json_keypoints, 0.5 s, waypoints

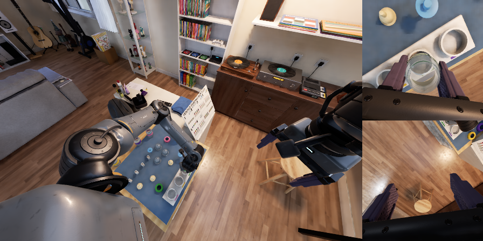R 461 47 1424, 0 0 -100, 0 100 0, 94. L 318 264 876, 3 21 -98, 99 -15 0, 52. Base. Camera 191 66 1739, 25 53 -81, 91 -42 0
{"right": {"points": [460.7, 47.2, 1544.3, 460.8, -9.8, 1424.3, 460.7, 104.2, 1424.3]}, "left": {"points": [313.9, 238.8, 993.3, 353.2, 258.4, 875.9, 281.9, 269.5, 876.1]}, "base": [0.0, 0.0, 0.000]}

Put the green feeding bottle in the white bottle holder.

{"left": {"points": [312.4, 225.0, 981.2, 349.1, 255.4, 866.5, 285.8, 265.3, 866.7]}, "base": [0.0, -0.1, 0.000]}
